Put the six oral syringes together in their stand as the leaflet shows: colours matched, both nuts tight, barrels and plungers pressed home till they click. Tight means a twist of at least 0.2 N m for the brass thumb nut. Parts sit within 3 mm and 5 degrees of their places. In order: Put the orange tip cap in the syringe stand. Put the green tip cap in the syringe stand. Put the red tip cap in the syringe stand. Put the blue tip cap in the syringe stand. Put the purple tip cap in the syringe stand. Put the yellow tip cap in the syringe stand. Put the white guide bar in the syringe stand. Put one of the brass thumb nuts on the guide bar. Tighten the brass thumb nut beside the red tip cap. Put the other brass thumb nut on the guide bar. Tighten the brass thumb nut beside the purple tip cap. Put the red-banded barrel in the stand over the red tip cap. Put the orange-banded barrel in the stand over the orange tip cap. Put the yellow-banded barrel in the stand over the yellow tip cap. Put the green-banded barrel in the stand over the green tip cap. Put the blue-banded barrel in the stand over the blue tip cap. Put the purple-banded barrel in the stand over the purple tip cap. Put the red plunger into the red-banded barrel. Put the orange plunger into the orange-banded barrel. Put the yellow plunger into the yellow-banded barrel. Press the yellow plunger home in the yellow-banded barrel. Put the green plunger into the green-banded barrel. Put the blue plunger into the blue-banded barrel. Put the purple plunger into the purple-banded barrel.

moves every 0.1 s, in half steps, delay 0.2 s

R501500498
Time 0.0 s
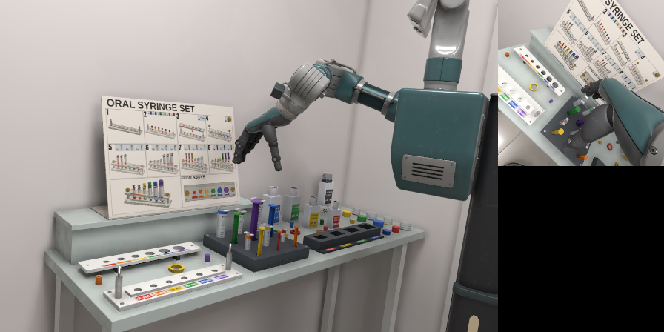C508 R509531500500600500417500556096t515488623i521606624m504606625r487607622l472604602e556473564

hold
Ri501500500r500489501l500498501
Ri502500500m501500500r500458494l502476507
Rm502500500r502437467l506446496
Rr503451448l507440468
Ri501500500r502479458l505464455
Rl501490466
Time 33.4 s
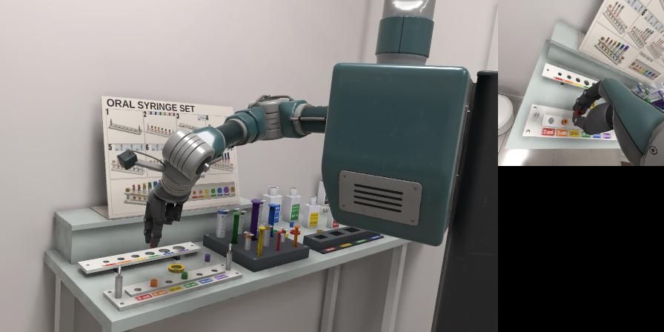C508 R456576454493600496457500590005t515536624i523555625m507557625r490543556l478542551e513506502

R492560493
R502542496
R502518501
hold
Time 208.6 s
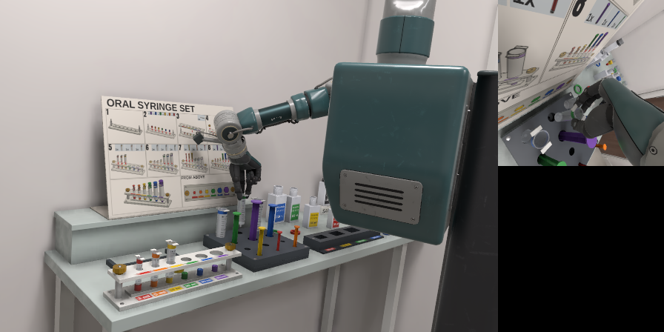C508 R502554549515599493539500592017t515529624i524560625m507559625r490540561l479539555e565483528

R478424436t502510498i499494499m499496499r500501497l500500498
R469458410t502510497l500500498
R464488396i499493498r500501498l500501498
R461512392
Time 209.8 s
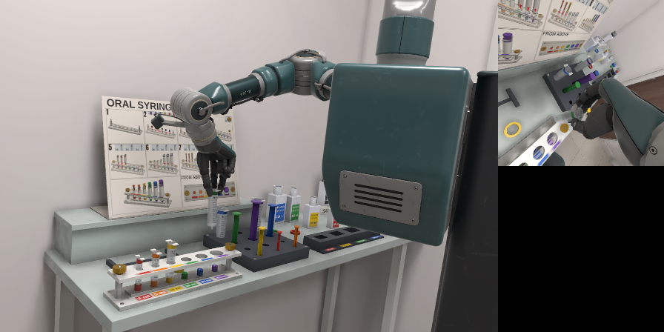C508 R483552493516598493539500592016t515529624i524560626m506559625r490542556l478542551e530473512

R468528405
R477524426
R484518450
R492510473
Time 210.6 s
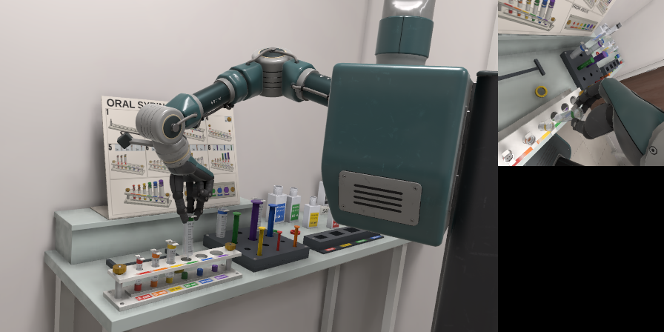C508 R475559471516599493539500592016t515529624i524560626m506559625r490542556l478542551e513477500

R503500499503508504500
R503502499503512506500
R503504499505516507500
R503506499505514507500
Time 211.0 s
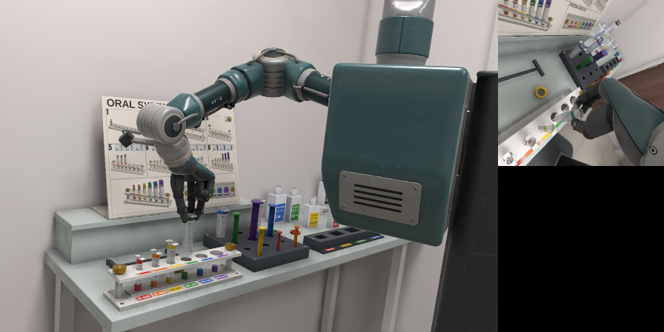C508 R475559471512599494544500590016t515529624i524560626m506559625r490542556l478542551e514477500

R503508499503510506500
R503508499
R501510498
R501510498t501510498i499493498m501498499r500501500
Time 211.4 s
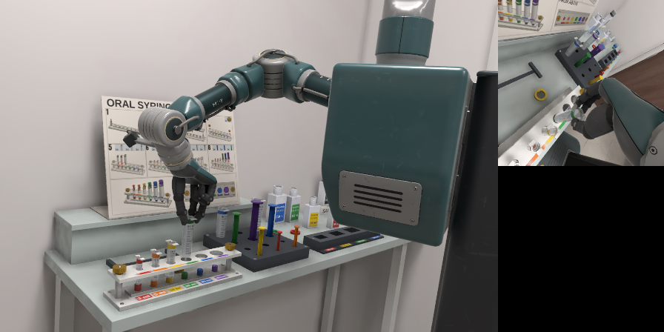C508 R475561472508600495550500587016t515529624i524560626m506559625r490542556l478542551e514478501

R500510496
R500510496
R502510496
R501510498
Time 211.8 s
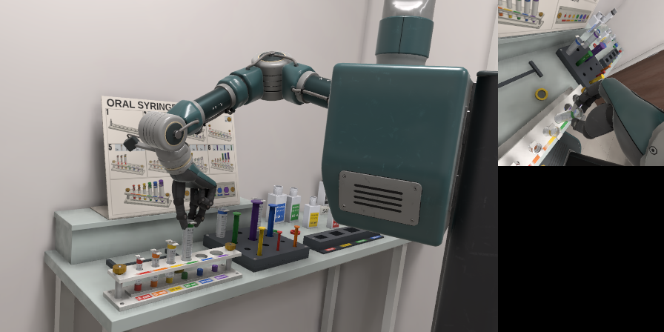C508 R475564472508600495550500587016t515529624i524560626m507560625r490543556l478542551e513479500

R501510498
R499510497
R500510496
R502510496
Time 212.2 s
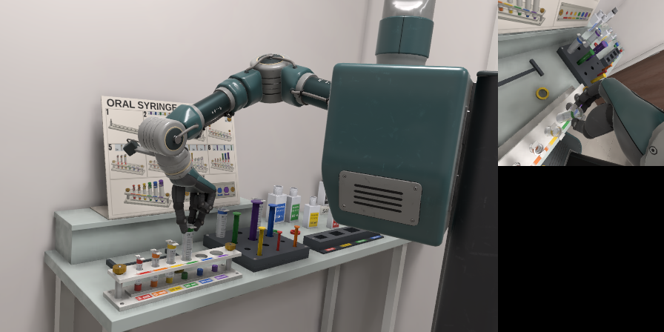C508 R475566472508600495550500587016t515529624i524560626m507560625r490543556l478542551e513480500

R501510498
R501510498
R502510496
R502510496
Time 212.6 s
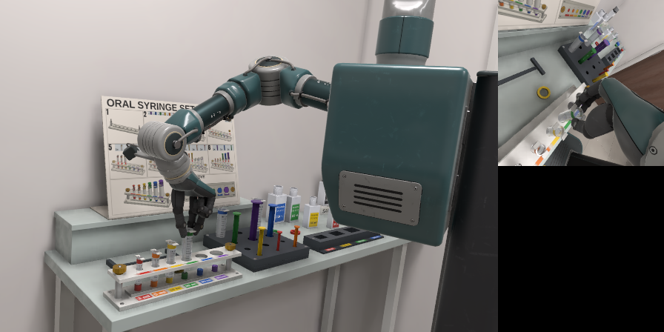C508 R475568472508600495550500587016t515529624i524560626m507560625r490543556l478542551e512482500

R501510498
R501506498
hold
Rt503510497i498492497
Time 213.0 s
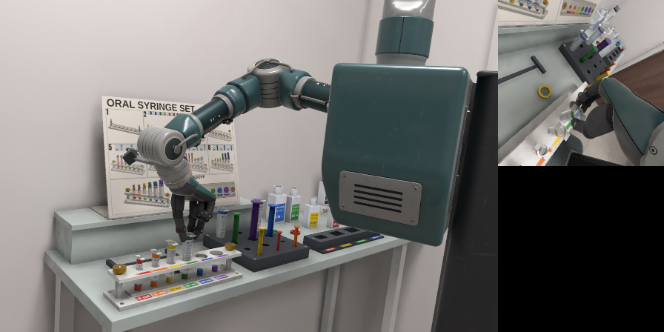C508 R475570472508600495550500587016t515529624i524560626m507560625r490543556l478542551e512483500

hold
hold
R502502496t503512497i499492497m499496499
R504504497t502513497i499491497
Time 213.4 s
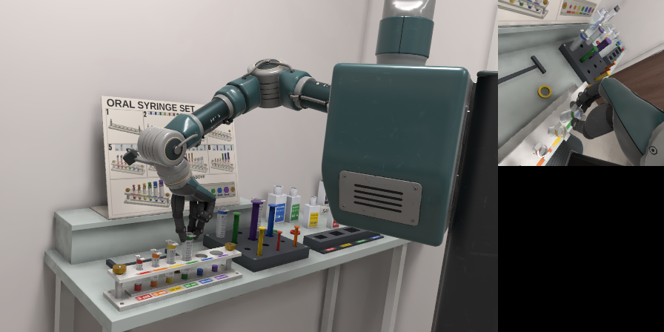C508 R475570472508600495550500587016t515529624i523560625m507559625r490543556l478542551e512483500

Rt502511497i499492497m500497499
Rt502512497
Rt502513496i498491497
Rt502513497
Rt502510498i499493498
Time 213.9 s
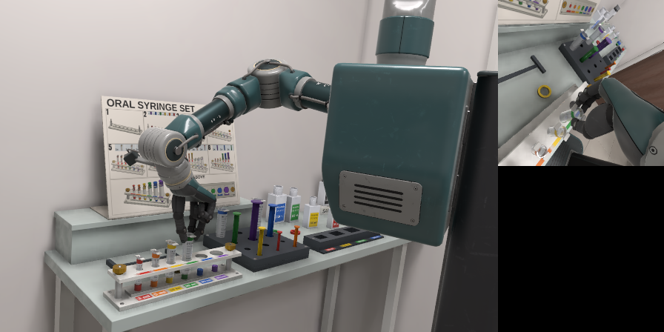C508 R476570472508600495550500587018t515528624i524561625m507560625r490543556l478542551e512483500

Rt501503499i500498499m500499499
Rt500499500i500501500m500501500
Rt500499500i500501500
Rt500498500i500502500m500502500
Rt500498500i500502500m500503500
Rt500496500i500504500m500504500
Rt500498500i500505500m500506500r500499502l500499501
Rt500501500r500500504l501497503
Rr500499504l501498505
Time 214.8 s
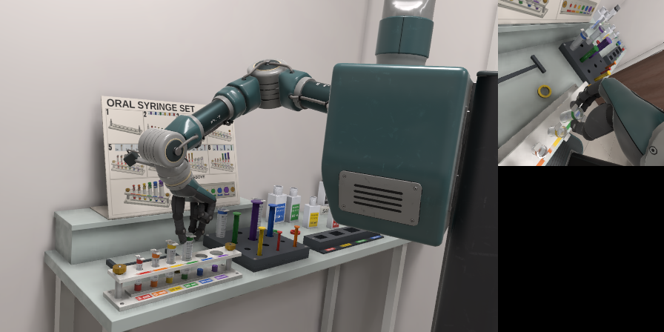C508 R476571472508600495550500587026t515524624i524566625m507565625r490543556l478541551e512483500

R500496496
R500482496r500497504l500500502
R502466501t500497500i499503500m500503500r500498505l500500502
R508464527t500496500i499504500m500505500
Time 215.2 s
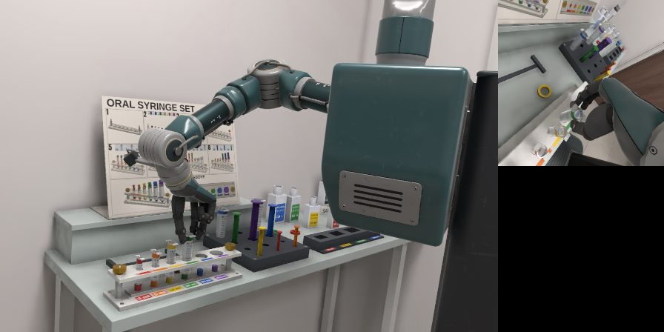C508 R476570472508600495550500587027t515526624i524568625m507567625r490542561l479539555e512483500

R515472556502498501500l500500502
R521484582503496504500t500498500i500502500r500500501e552478542
R523494595503494504500r500500501l501500502
R525498600503494504500
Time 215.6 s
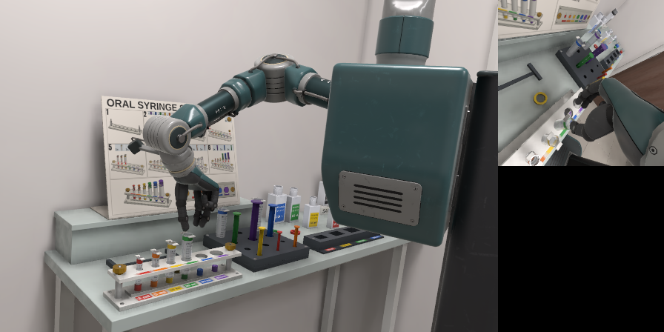C508 R478563483507600496549500587035t515522624i523572625m507572625r490540565l478539558e520478507

R525498600503494504500
R525498600504494505500
R526498599504494505500
R525498600503494504500
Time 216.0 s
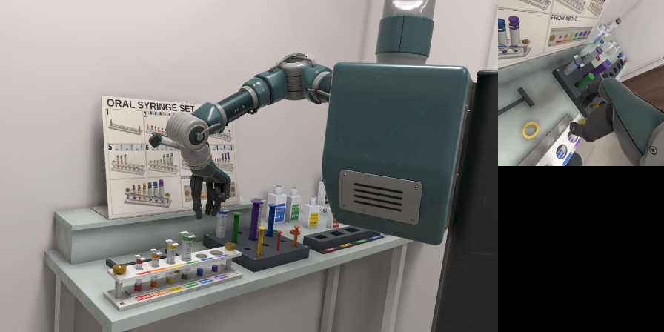C508 R483563505505600497545501589036t515522624i523572625m507572625r490540566l479539559e534476516

R525498600503494504500e570518534
R524498598504496505500e570526531
R523500590504496505500e567532528
R516502570503496504500e547530519
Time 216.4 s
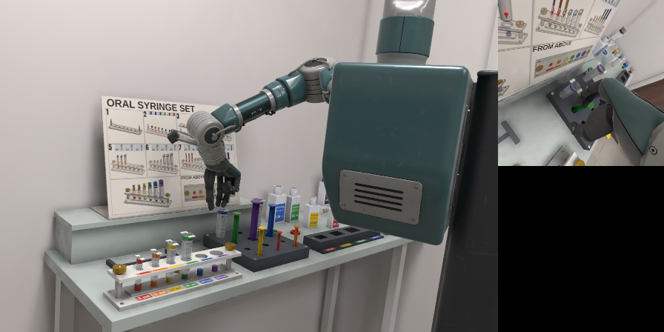C508 R488563527502600498541501591036t515522624i523572625m507572625r490540566l479539559e549479523

R512506545
R506502519
R503500504502500501500
hold
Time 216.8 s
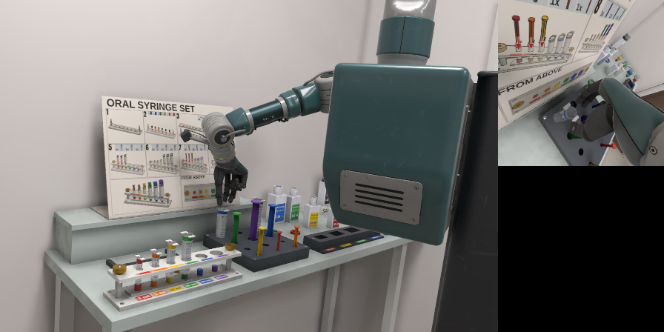C508 R490564538501600499539501592036t515522624i523572625m507572625r490540566l479539559e556483526

R502498496502500501500
hold
R499502497
R497516496
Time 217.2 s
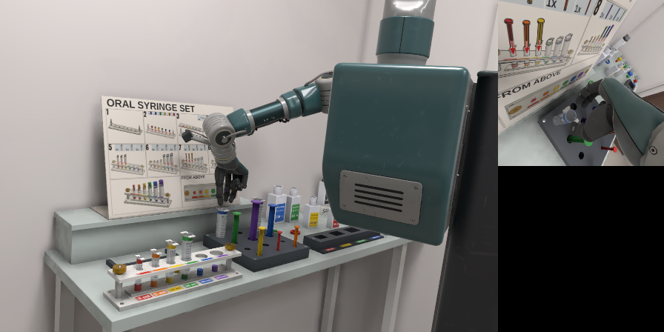C508 R491564538500600500539500592036t515522624i523572625m507572625r490540566l479539559e557483526

R497530496t500503500i500497500m499498500
R499536497502498501500t500505500i500495500m499495500
R499530497i500495500
R502516496t500504500i500495500m500496500
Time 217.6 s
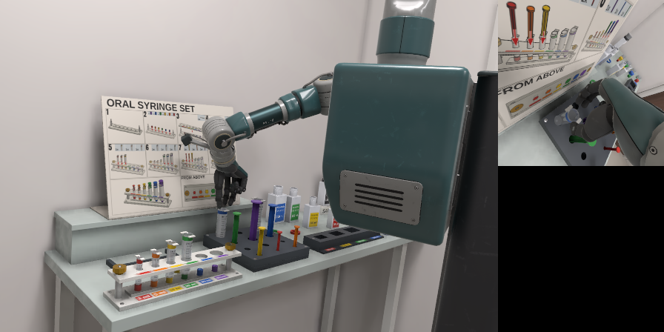C508 R490570538500600500539500592031t515524624i523569625m506570625r490540566l479539559e555486526

R502504496t500504500i500495500m500496500
Rt500504500i500495500m500496500
Rt500499500i500500499m500496500
Ri500501500m500495500
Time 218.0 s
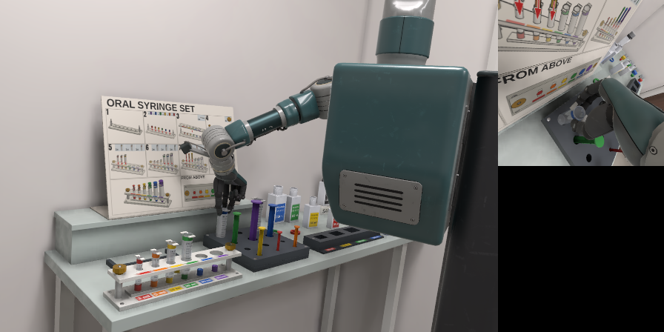C508 R490572538500600500539500592023t515527625i524565626m506565625r490540566l479539559e554487526

R501496498t501505499i500497500m500499500
R501480498t501511498i500494499m500499499r500500498l500500498
R500462496t500509498i500495499m500500499r500500497
R499442493m500498499r500500497l500500497
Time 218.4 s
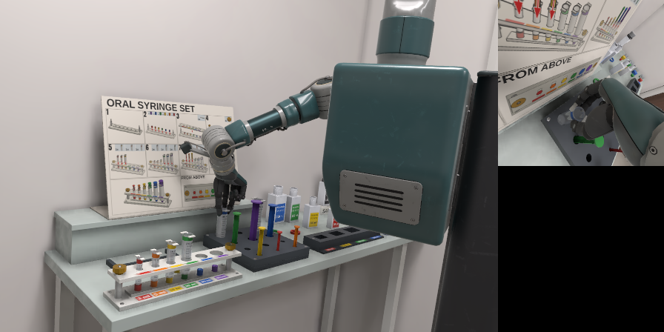C508 R490571538500600500539500592022t515527625i524564626m506564626r490540566l479539559e555486526

R500434484m500497499r500500497
R495446451t502508499i499495499r500500497l501501498
R490466415r500500497l501501498e472478489
R486482392t502508498m500496498r500500497l500501498e454482484
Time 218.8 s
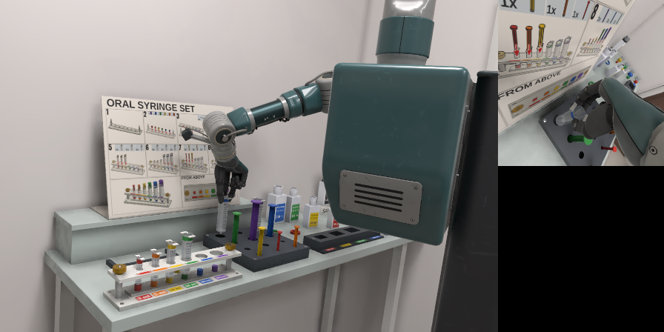C508 R490560536499600501539500592021t514528624i524564626m506564625r490540562l479539556e557481526

R486488388t502510497i499494498r500500497l500500498
R488492389l500500498
R488492389498500499500r500501498l500501498
R488492389
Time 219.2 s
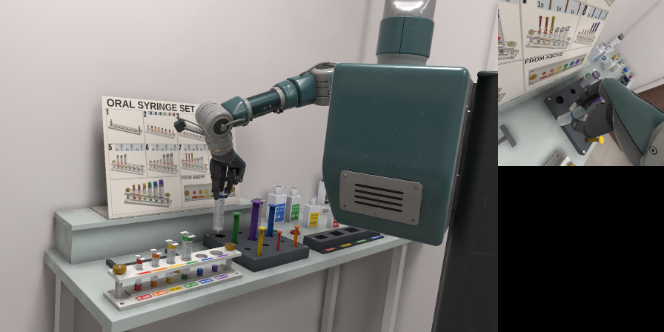C508 R487556511499600501538499592020t515529624i524563626m506564625r490540558l479540553e546478522

R486490388e432488465
R487492390r499501499l500501499e428470452
R488498400e432474449
R494508428498502499500e451494464
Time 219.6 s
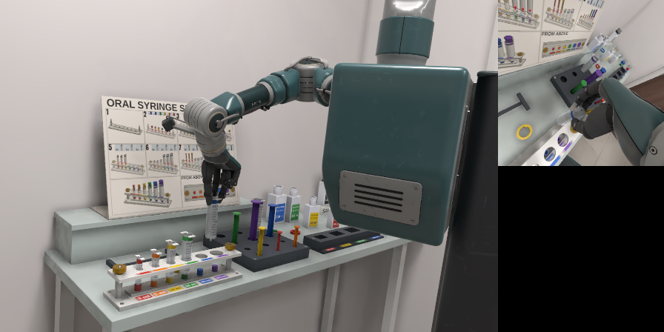C508 R484554488499600501538499592020t515529624i524564626m506564625r490541557l478542551e531475514

R495518459i498494498r500502499
R500514484
R501506494
hold
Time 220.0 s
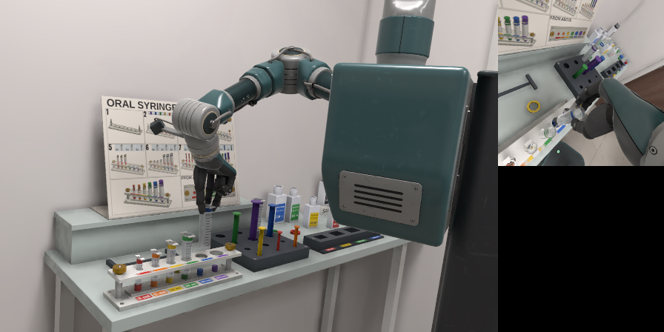C508 R483556478500600500539500592020t515529624i524564625m506564625r490543556l478542551e524475509

hold
R499498497500504500500
R499498497501508503500
R499498497503514504500
